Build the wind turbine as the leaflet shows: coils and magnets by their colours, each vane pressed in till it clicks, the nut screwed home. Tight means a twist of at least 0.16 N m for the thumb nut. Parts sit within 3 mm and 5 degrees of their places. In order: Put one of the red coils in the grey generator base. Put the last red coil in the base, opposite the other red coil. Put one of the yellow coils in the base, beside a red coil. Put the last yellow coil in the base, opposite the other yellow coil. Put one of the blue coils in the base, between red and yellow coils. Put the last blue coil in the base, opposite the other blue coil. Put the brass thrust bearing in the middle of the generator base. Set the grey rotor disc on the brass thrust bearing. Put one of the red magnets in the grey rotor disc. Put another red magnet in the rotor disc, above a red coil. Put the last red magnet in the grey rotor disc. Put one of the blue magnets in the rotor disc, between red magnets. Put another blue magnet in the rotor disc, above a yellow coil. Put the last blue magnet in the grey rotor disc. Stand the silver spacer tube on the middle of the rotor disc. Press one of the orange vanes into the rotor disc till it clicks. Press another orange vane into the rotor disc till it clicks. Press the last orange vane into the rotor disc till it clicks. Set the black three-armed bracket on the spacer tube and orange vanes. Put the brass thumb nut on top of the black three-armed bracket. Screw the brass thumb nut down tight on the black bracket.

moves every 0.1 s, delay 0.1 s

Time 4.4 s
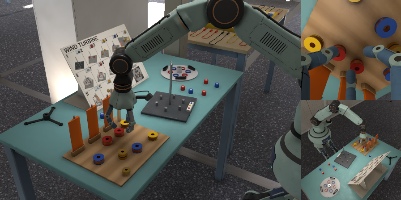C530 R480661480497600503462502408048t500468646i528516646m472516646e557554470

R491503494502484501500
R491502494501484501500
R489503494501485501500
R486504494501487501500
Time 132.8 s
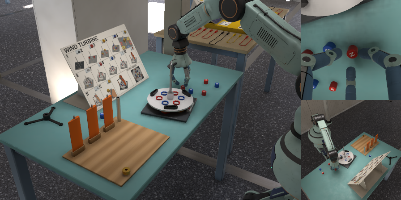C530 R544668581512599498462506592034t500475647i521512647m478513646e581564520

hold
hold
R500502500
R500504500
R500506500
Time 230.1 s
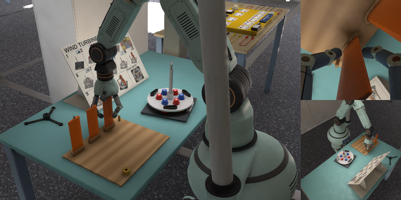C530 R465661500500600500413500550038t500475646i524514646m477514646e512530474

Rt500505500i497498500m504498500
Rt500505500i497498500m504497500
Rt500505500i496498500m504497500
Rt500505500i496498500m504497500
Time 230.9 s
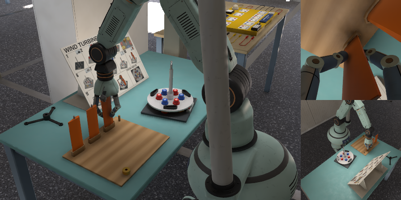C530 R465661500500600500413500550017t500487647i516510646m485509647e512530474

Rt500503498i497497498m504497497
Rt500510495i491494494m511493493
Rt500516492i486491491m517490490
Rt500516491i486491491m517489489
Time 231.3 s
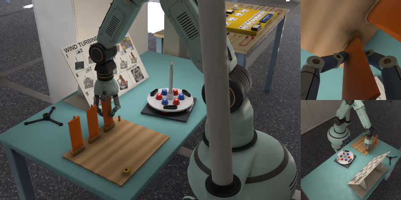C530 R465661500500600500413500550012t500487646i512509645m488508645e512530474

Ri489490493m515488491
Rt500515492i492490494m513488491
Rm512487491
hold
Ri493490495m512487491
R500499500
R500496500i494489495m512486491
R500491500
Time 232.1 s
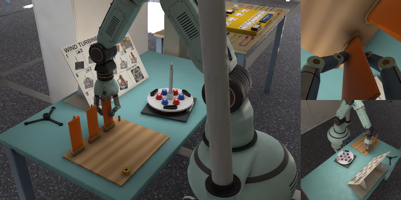C530 R465661500500600500413500550009t500488646i509508644m490508645e512530474

R499483500
R500475501500501500500i494489495m511486491
R506472507500505500500
R513471515500510500500i495490495m510485491
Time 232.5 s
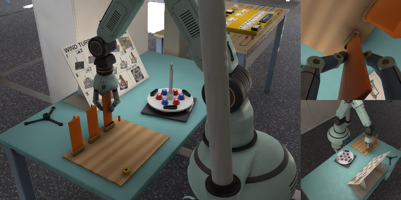C530 R465653500500600500414500550009t500487647i509507644m490507645e516527472

R519473523500514500500
R521476527500517500500t500517491i495491496m509485492
R519483524500518500500
R514490518500518499500
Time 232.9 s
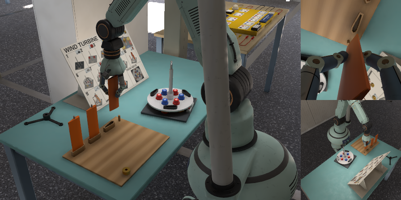C530 R472642509499600500425500566009t500487647i510506644m490507645e526522471

R509495512501518499500t500518490i496491496m508485492
R506497509501518499500
R506498507500518500500
R505499507500518500500i497491497m508484492
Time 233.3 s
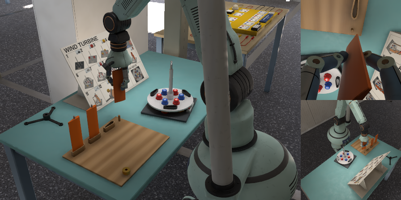C530 R477639515500600500446500584009t500487647i510506644m490507645e528521471

R505499507500518499500
R505499507500518500500
R505499507500518500500i498490497
R506499507500518500500
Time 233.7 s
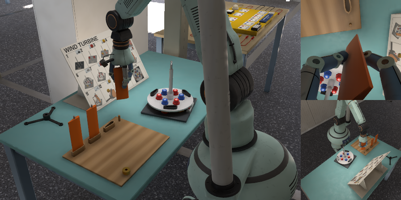C530 R479638518500600500471500596009t500487647i510506644m490507645e529521472

R506500508500517500500
R506500508501518500500
R505499508501518500500
R505499508500518500500
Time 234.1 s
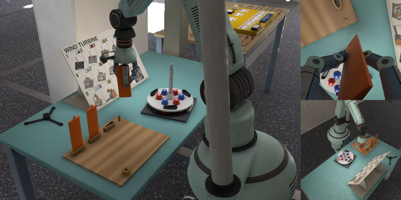C530 R481638521500600500498500600009t500486647i510506644m490507645e529521473

R505500508500518500500t499519489i499490497m507485493
R505500508500518500500
R506499507500518500500
R506499507500518500500
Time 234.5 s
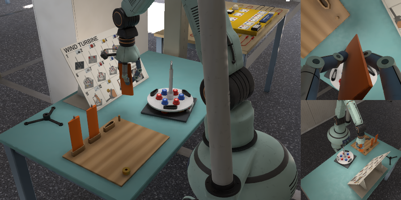C530 R484638525500600500526500597009t500486647i510506644m490507645e530522474

R506500507500518500500
R506500507500518500500
R505499507500518500500
R505499506500518500500
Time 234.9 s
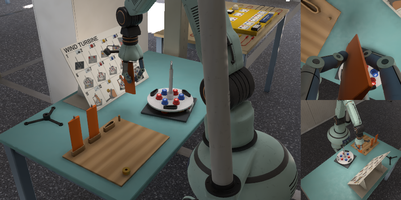C530 R486638528500600500552500586009t500486647i510506644m490507645e530522475

R506500506500518500500
R506500506500518499500
R507500507501518499500
R508501508501518500500
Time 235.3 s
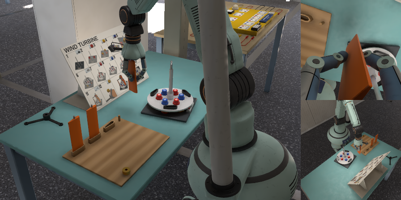C530 R489637531500600500573500568009t500486647i510506644m490507645e530522476

R509501508500518500500
R509501509500518500500
R509501509500518500500
R510502508500518500500
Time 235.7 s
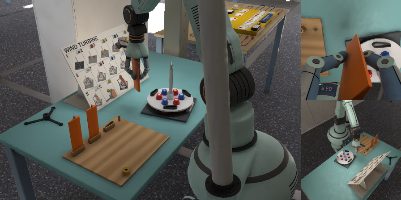C530 R492638534500600500589500546009t500486647i510506644m490507645e531522477

R510502507500517500500
R510502507500518500500
R509502507500518500500
R509502507500518500500
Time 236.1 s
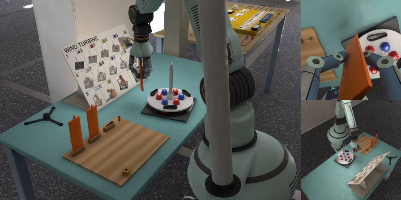C530 R497639538500600500598500520009t500486647i510506644m490507645e532522479

R510501507501518500500
R509501507501518499500
R508502507500518499500
R508503507500518500500
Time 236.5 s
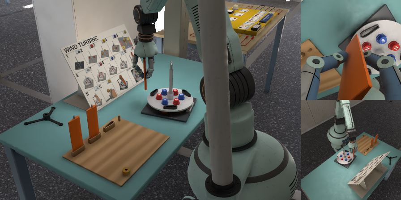C530 R501639541500600500600500492009t500486647i510506644m490507645e533523480

R512505511500517500500
R515507514500516500500
R510506510500510500500
hold
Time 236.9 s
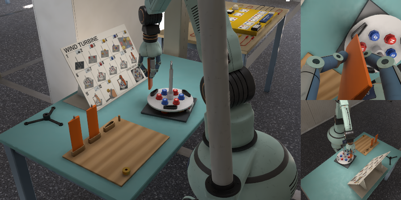C530 R506642545500600500594500466009t500486647i510506644m490507645e533524484

hold
hold
R504504505500505500500
R508507510500509500500
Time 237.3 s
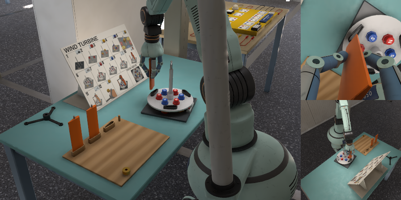C530 R507642546500600500593500464009t500486647i510506644m490507645e533524484

R507506509500508500500
R505504505500505500500
R502502502
hold
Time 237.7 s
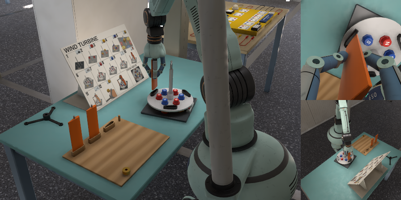C530 R509645550500600500589500454009t500486647i510506644m490507645e533526488

hold
hold
R500500500501500500500
R500501500
R500502499501501500500
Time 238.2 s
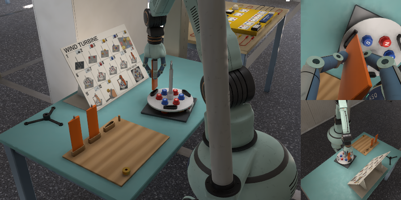C530 R509645550500600500588500453009t500486647i510506644m490507645e533526488

R500503499501502500500
R499504499502503501500
R498505499503503501500
R499504498502503500500
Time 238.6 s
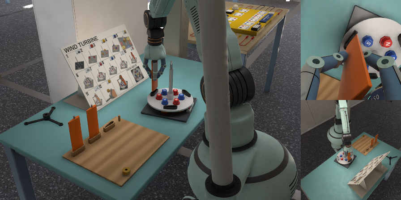C530 R509646550500600502587502451009t500486647i510506644m490507645e533526487

R499503499502502500500
R499502500
R500502500501501500500
hold
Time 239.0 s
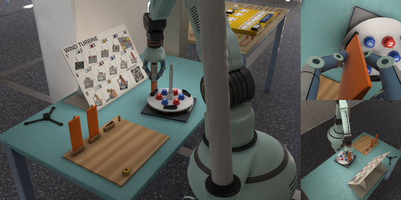C530 R509648549499600505586503448009t500486647i510506644m490507645e532526487

R500500499
hold
hold
hold
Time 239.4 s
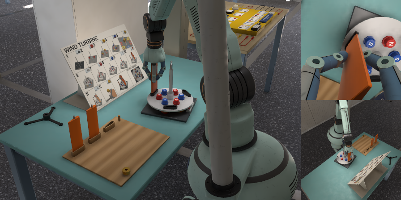C530 R509648549500600506585503448009t500486647i510506644m490507645e532526487

R500501500
R500502500
R500503500
R500503500
R500503500
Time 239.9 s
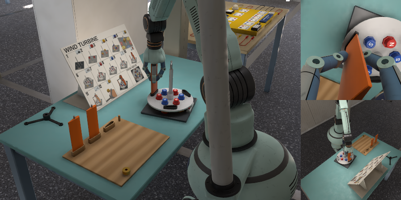C530 R509649549500600506585503448009t500486647i510506644m490507645e532526487

R500503500
R500503500
R500503500
R500504500
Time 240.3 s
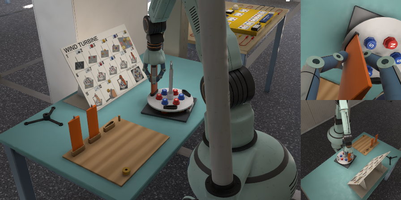C530 R509650549500600506585503448009t500486647i510506644m490507645e532526488

R500504500
R500503500
R500502500
R500503500
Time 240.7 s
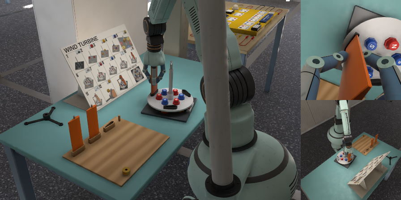C530 R509652549500600506585503448009t500486647i510506644m490507645e531527489

R500504500
hold
R500502500
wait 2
R500501500
R500499500
R500497500
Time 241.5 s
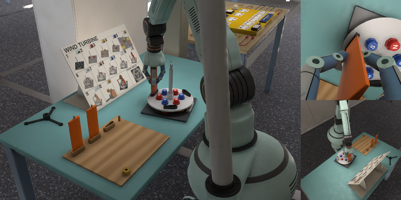C530 R509652549500600506585503448009t500486647i510506644m490506645e531527489

R500496500
hold
hold
hold
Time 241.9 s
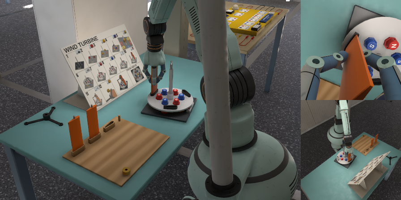C530 R509651549500600506585503448009t500486647i511506645m490507645e531527489

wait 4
R499500501t500510495i499496499m504494497
R499501501t500499500i499500500m501500500
Rt500498500i502501500m498501500
Rt500496500i504501500m496501500
Rt500489499i511505500m490504500
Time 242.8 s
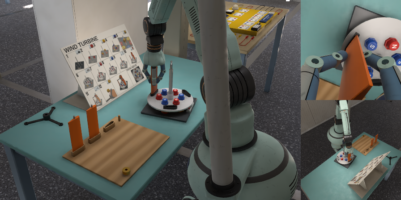C530 R509652549500600506585503448012t500484647i511508645m490508646e531527489

Rt500485500i518509501m483508501
Rt500489500i514507501m486506501
Ri506503501m493503501
Rt500495500i504502501m495503501
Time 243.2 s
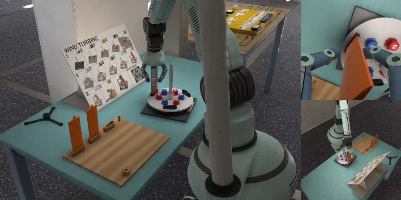C530 R508652549500600506585503448042t500470647i526515646m476514646e531527489

R500496499t500494500i504503501m495503500
R500491500
R500483500
R500474500
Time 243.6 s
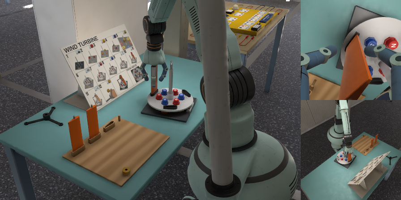C530 R508650549500600506585503448054t500464647i530517647m470517647e532526488

R500465500
R501459501
R501456501
R500456500
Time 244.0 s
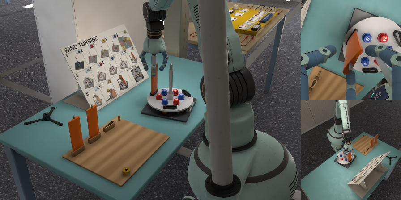C530 R509635549499600506585504448056t500464647i531518647m469518646e536522480

R496465495499496500500
R492474492499490500500
R489485489499486499500
R488493487498483499500
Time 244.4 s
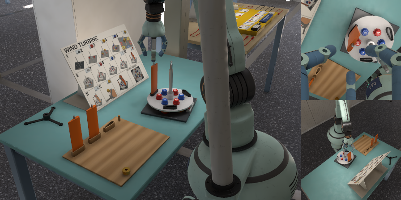C530 R507619547499600506589504454056t500464647i531518647m469518646e539518473

R488497487498482500500
R487498486499482500500
R486498486499482499500
R486498486499482499500
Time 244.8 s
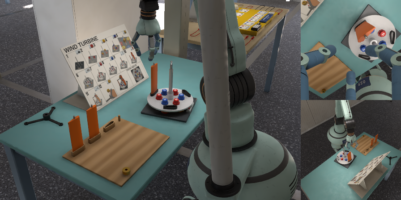C530 R502617542499600504598502479056t500464647i531518647m469518646e539517470

R486498486499481500500
R487499485499481500500
R487499484498482499500
R486499484498482499500
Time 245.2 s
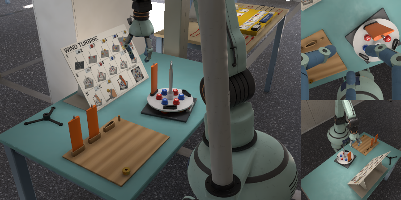C530 R496617535499600502600501507056t500464647i531518647m469518646e539517467

R486500485499482500500
R486501485499482500500
R488501487499482500500
R490501489500482500500
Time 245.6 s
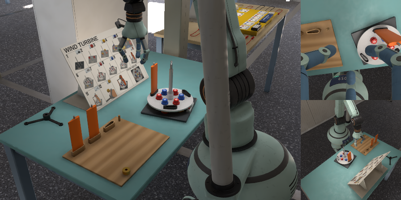C530 R490616528500600501594500534056t500464647i531518647m469518646e538517466

R491501489500482500500
R491502489499481500500
R491502489499481500500
R491502488500482501500
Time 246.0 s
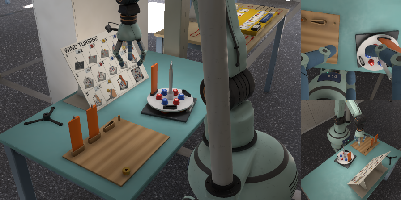C530 R485617523500600500580500559056t500464647i531518647m469518646e538517465

R491502488500482501500
R491502488500482500500
R490502488500482500500
R490502488500482500500
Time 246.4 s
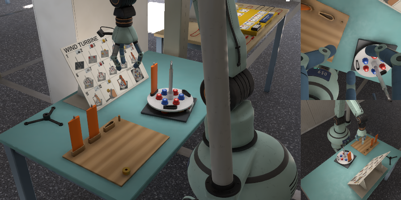C530 R481618518500600500561500579056t500464647i531518647m469518646e538517464

R491502488500482500500
R490503488499482500500
R490503488499482500500
R490502488500482500500
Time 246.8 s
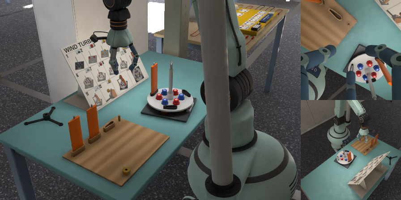C530 R477619513500600500537500593056t500464647i531518647m469518646e537517464

R490502488500481500500
R491503488500481500500
R490503488499482501500
R490503488499482501500
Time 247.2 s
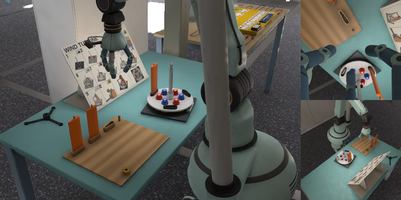C530 R473620507500600501509499600056t500464647i531518647m469518646e536517463

R491503488500482500500
R491503489500482500500
R492503490500482500500
R492503490500482500500
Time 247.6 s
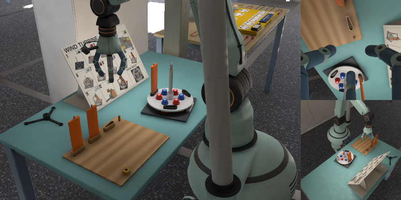C530 R469621502500600500482500598056t500464647i531518647m469518646e534517463

R491504488500482500500
R488506486500482500500
R486509483499481500500
R487510483499483500500
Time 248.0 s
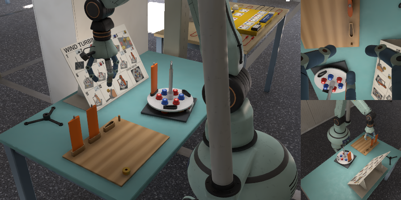C530 R464623497500600501455500589056t500464647i531518647m469518646e532518463

R492506489500490501500
R497502496
hold
hold
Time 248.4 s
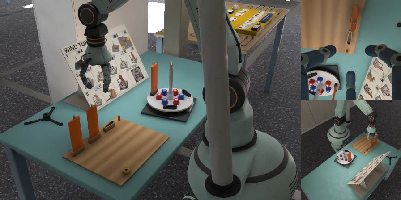C530 R461626492500600500441500581056t500464647i531518647m469518646e530519463

R494505493500492500500
R489510485500484500500
R487513483500482500500
R488512484500483500500
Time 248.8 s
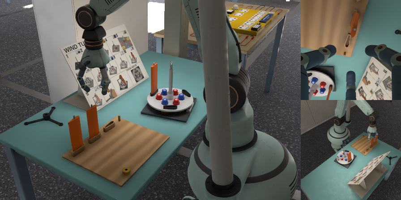C530 R458628489500600500432500573056t500464647i531518647m469518646e527520463

R490510487500485500500
R492508490500488500500
R495505493499492500500
R497503495499495500500
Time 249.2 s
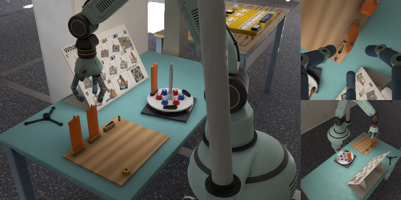C530 R454633483500600500417500556056t500464647i531518647m469518646e523521463

hold
hold
hold
R500503500
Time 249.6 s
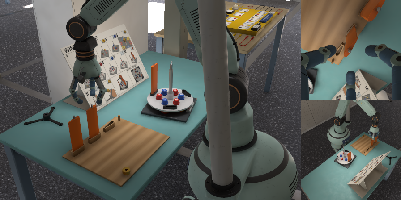C530 R453634482500600500415500552056t500464647i531518647m469518646e522522463

R500507500
R501513500
R501519500
R501525500
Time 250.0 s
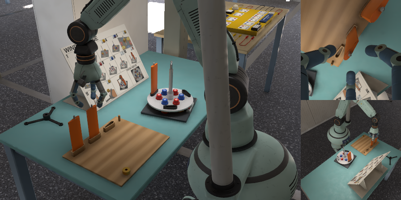C530 R453638482500600500415500552056t500464647i531518647m469518646e521523463

R501530500
R500533501
R500532501
R500528500
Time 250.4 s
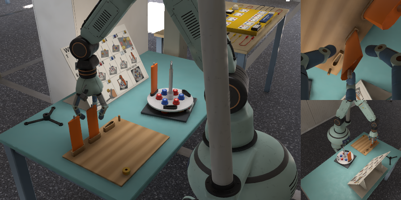C530 R453651482500600500415501552056t500464647i531518647m469518646e514527465

R500522500
R500514500
R500509500
hold
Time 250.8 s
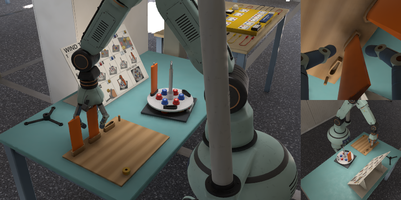C530 R453660482500600500415501552056t500464647i531518647m469518646e508531467

R500501500
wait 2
Rt500506500i495497500m504498500
hold
Rt500506500i495497500m504498500
